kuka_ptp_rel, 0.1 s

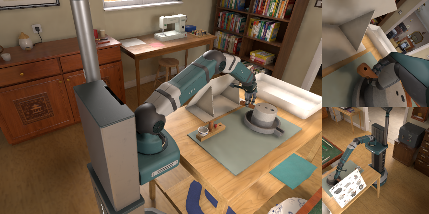R joints -6 61 63 18 -9, 801 84 894, 4 -9 -100, 97 22 2, 17, tips 16 31 124, 22 62 125, 4 63 125. Torso joints 653. Base. Camera -245 -521 1593, 47 69 -56, 83 -55 1

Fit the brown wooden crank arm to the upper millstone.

PTP_REL {A1 0.17, A2 0.05, A3 -0.11, A4 0.06, A5 0.28}
GRIP(2.1)
